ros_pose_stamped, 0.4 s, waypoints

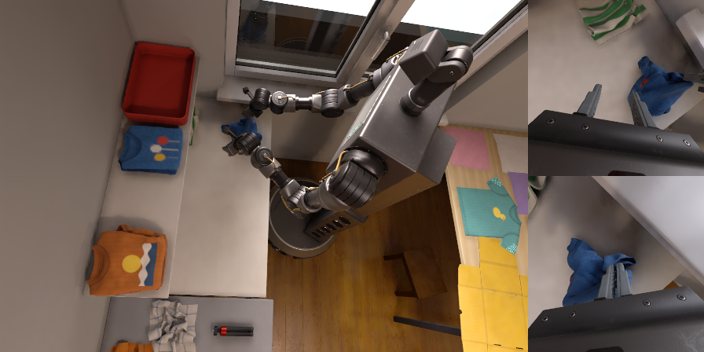R 564 -80 93, 27 -2 -96, -10 -99 0, 5. L 528 141 170, 48 -12 -87, -25 -97 0, 50. Base. Camera 235 658 1434, 6 -35 -93, -84 -52 14
right_pose: {position: {x: 0.5644, y: -0.0799, z: 0.0934}, orientation: {x: 0.989, y: -0.050, z: 0.136, w: 0.005}}
right_gripper: {position: 0.0051}
left_pose: {position: {x: 0.5277, y: 0.1412, z: 0.1700}, orientation: {x: 0.959, y: -0.121, z: 0.255, w: 0.033}}
left_gripper: {position: 0.0500}
base: {forward: 0.0000, left: 0.0000, turn_left: 0.000}

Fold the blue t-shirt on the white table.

right_pose: {position: {x: 0.5333, y: -0.0985, z: 0.1265}, orientation: {x: 0.988, y: 0.033, z: 0.153, w: -0.008}}
right_gripper: {position: 0.0000}
left_pose: {position: {x: 0.5277, y: 0.1416, z: 0.1700}, orientation: {x: 0.959, y: -0.121, z: 0.255, w: 0.033}}
